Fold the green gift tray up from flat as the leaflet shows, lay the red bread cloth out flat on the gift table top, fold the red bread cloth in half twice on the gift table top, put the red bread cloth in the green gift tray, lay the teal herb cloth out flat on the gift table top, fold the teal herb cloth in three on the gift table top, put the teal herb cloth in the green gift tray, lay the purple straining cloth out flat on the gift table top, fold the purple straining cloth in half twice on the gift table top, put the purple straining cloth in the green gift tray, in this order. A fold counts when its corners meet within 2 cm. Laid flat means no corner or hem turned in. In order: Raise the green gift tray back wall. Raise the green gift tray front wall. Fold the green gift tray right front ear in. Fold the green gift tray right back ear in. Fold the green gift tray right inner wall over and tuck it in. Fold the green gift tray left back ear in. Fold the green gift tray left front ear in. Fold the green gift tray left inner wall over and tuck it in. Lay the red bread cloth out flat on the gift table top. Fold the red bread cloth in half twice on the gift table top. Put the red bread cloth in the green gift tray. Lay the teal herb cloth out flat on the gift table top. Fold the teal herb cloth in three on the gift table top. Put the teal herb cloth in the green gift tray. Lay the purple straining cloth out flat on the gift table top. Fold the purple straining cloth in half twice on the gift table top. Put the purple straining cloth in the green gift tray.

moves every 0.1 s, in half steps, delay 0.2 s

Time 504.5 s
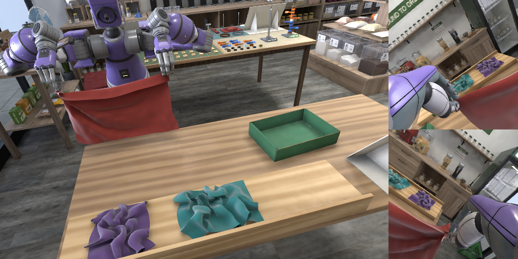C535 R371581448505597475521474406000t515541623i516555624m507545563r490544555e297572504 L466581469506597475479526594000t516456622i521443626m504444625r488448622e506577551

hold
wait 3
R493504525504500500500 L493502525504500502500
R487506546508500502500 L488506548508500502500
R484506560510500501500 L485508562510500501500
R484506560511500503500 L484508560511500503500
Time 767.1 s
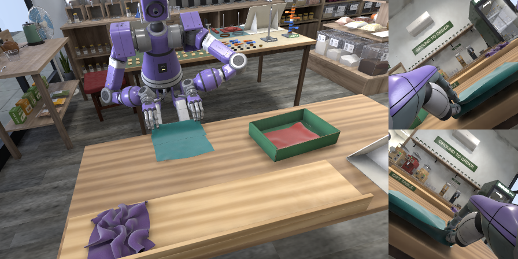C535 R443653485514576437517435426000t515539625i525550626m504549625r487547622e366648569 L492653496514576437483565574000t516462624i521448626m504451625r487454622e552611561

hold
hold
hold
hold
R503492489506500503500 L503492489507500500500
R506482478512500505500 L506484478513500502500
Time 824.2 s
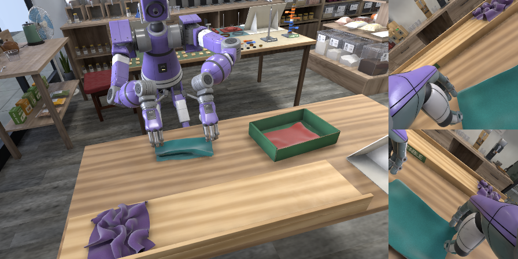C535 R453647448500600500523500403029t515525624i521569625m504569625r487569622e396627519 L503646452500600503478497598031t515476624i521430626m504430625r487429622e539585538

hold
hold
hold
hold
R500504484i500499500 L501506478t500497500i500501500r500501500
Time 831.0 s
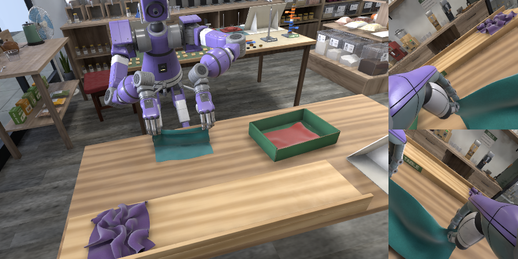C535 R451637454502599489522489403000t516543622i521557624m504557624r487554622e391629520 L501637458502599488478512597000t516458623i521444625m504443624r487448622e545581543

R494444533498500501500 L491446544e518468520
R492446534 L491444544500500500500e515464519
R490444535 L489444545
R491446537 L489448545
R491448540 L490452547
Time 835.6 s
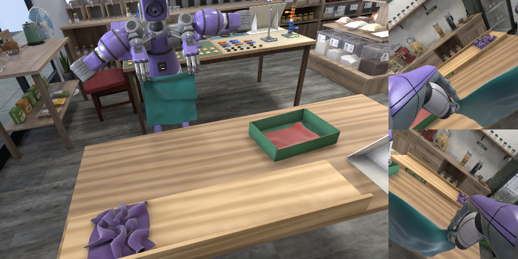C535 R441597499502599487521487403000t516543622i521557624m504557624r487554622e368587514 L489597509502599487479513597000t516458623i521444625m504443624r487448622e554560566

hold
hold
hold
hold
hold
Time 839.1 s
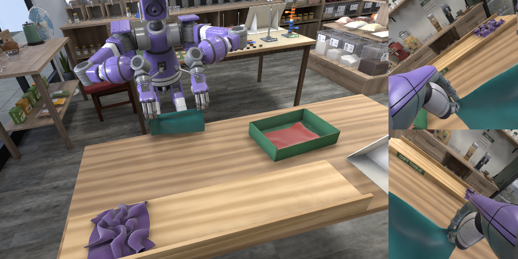C535 R448629468502599489522489403000t515542622i521557624m504557624r487554622e369594517 L497629479502599489478511597000t516458623i521444625m504443624r487448622e549577557

hold
hold
hold
hold
R500500500
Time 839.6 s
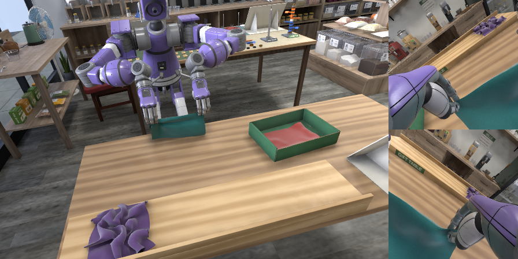C535 R448632465502599489522489403000t515542622i521557624m504557624r487554622e370596517 L498632476502599489478511597000t516458623i521444625m504443624r487448622e548579556

hold
hold
hold
hold
hold
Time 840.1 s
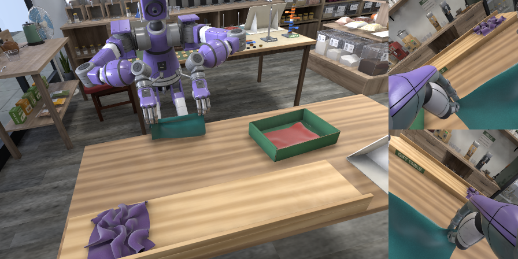C535 R448632465502599489522489403000t515542622i521557624m504557624r487554622e370596517 L498632476502599489478511597000t516458623i521444625m504443624r487448622e548579556

hold
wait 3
R504514479503500501500 L504514479503500501500
R511530459 L508530458e482508480
R512538449503500501500 L511538450503500501500e477510476
R512536449503500501500 L510534453503500501500
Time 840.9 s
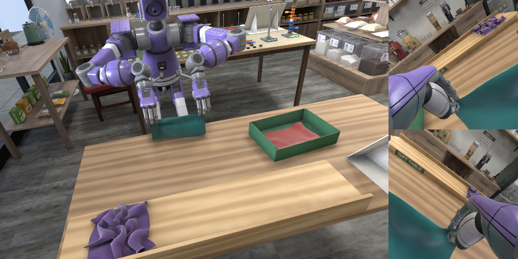C535 R449633463502599490522490403000t515542622i521557624m504557624r487554622e371596516 L498633474502599490478510597000t516458623i521444625m504443624r487448622e547580555

R511532450503500501500 L510534453503500501500
R510534453i500495499 L512534452503500501500
R508530458503500501500 L510532457503500501500
R508528466504500500500 L508528466503500501500
R507524468504500500500 L508524470505500501500
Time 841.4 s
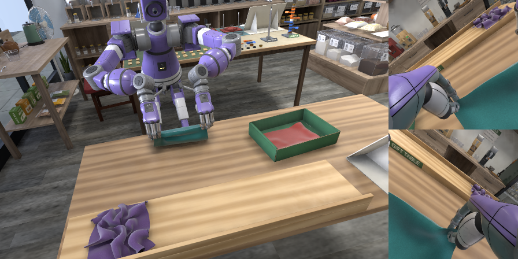C535 R452642450501600493522493403000t515542622i521557624m504557624r487554622e379599514 L501642461501600494478506597000t516458623i521444625m504443624r487448622e540584549

R505524469505500501500t501506498 L507524468505500501500
R507524468505500501500 L506524467505500501500
R508524470505500501500 L505524469505500501500
R506524474505500501500i500495498m500498500 L507524475505500501500
R505522476505500501500 L506524478505500501500
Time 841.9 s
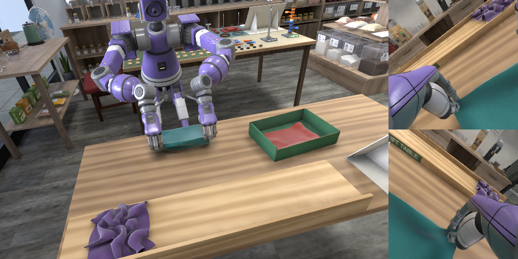C535 R454649442500600499522499402000t515542622i521556625m504557624r487554622e389600513 L503649453500600499478501598000t516458623i521444625m504443624r487448622e532588543

R504522479505500501500 L504524479505500501500
R503520482505500501500 L503522482504498500500
R501512490r500499500 L503512489
R501504497 L500504496500500500500
L500500500
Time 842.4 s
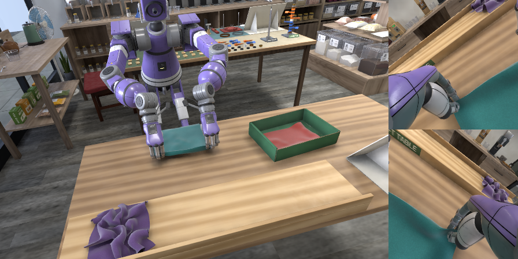C535 R455656436499600505522505403000t516542622i521556625m504556624r487554622e399600513 L504656447499600505478495597000t516458623i521444625m504443624r487448622e523592539

hold
hold
R501498497497500499500t500505499r500501500e500492500 L501498497497500499500r500499500
R501496495495500499500t500500501i500499499m500501500r500504500 L500496493495500499500t500499499i500502499m500499500r500496500
R500494493492500498500t500491502i500506501m500506501r500509500 L500496493492500498500t500509501i500495500m500494501r500491500
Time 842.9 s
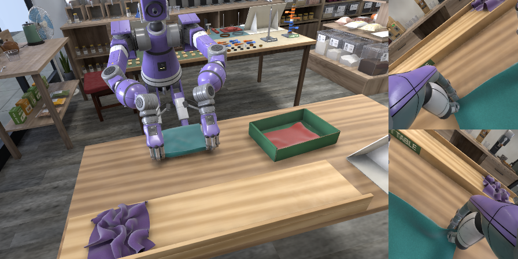C535 R455656435499600505522505403000t516542622i521556625m504556624r487553622e400600513 L504656446499600505478495597000t516458623i521444625m504443624r487448622e522592539

R501498495492500498500t500491502i500505501m500504501r500507500 L500500493492500498500t499508502i500496501m500497501
R500496493492500498500t500486501i500510501m500509501r500510500 L500496493493500500500t499514502i500490501m500492501r500490500
R499494494493500500500t500495500i500502500m500502500r500503500 L501494495495500499500t500506501i500496500m500498500r500496500
R498482497493500500500t500493500i500506500m500506500r500506500 L501484497495500499500t500508500i500493500m500493500r500493500
R501470502495500499500t500498500i500501500m500501500r500502500 L500472500495500499500t500501500i500499500m500499500r500499500
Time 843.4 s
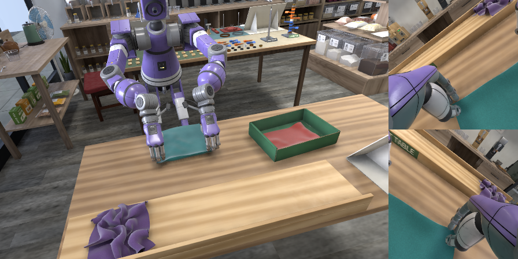C535 R455655434500600499522499402011t515535624i521561625m504561625r487561622e398600513 L504656444500600499478501597010t515465624i521440625m504439625r487440622e522592539

R500464504496500498500t500493500i500507500m500507500r500507500 L499466503495500499500t500506500i500494500m500494500r500494500e519476505
R498468508495500499500t500498500i500502500m500502500r500502500 L498468508495500499500t500502500i500498500m500498500r500498500
R489484534489500497500t500493500i500506500m500506500r500506500 L492482534489500497500t500507500i500493500m500493500r500493500
R481500564485500497500t500498500i500502500m500502500r500502500 L484498564484500496500t500502500i500499500m500499500r500499500
R477508580482500497500t500495500i500504500m500504500r500504500e409526522 L479506584479500496500t500505500i500496500m500496500r500496500
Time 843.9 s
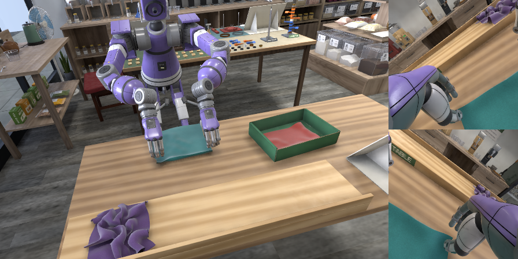C535 R455648434502600493522493403029t515525624i521569625m504569625r487570622e394599513 L504649445502600493478507597028t515475624i521431625m504431625r487431622e526588540

R478508582479500496500t500498500e421524527 L478506582479500496500t500502500i500499500m500499500
R478514582481500495500t500497500i500503500m500503500r500503500e430526531 L477508580482500497500t500503500i500497500m500497500r500496500
R478512579481500495500t500498500m500502500e438526533 L477510580482500497500r500498500
R478514582481500495500t500498500i500502500m500502500r500502500e445528533 L478512582481500495500t500502500i500497500m500497500r500498500
R478512582479500496500t500498500 L479510581479500496500t500502500
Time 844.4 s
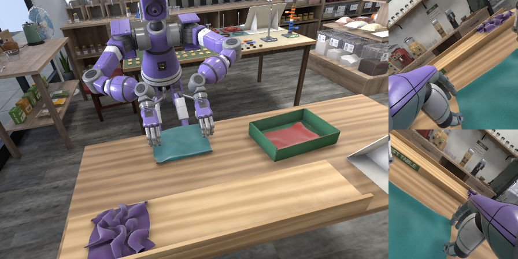C535 R450648452505597475521475406038t515521624i521573625m504573625r487574622e373605519 L499649463506597476478525594037t515479624i521427626m504427625r487426622e542590552

R479516572479500496500 L482514573479500496500
R482522561478500494500i500501500m500501500r500501500 L486522563478500494500r500499500e509534525
R483524558476500495500 L484526557477500492500e504536519
R483524558476500495500t500499500 L484526557475500493500t501501500i500499500m500499500e499542519
R483524556476500495500 L486524556476500495500e498544520
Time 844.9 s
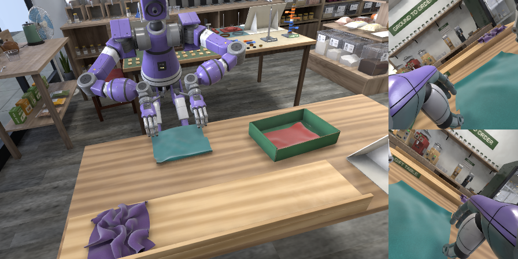C535 R445651470510591459520457412042t515518624i521575625m504575625r487576622e360613528 L495651481509591459479542588042t514482624i521424626m504424625r487424622e548598561

R485522555476500495500 L487520554478500494500e496540516
R491514533 L491512533486500496500
R497506511
R500502500500500500500
hold
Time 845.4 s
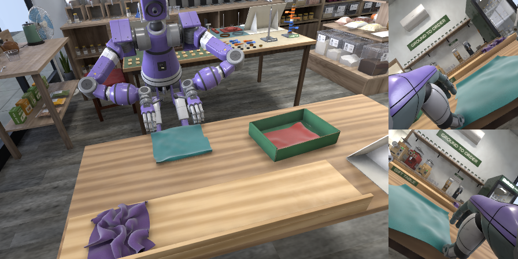C535 R441656484514579440517439423044t515517624i521576625m504576625r487577622e355621537 L491656496513579440482562577044t515482624i521424626m504423625r487424622e548607565

hold
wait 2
R500494504 L500494504
R499486510 L500488512
R497488515497500499500 L498488517497500499500
R498496520496500500500 L498496520
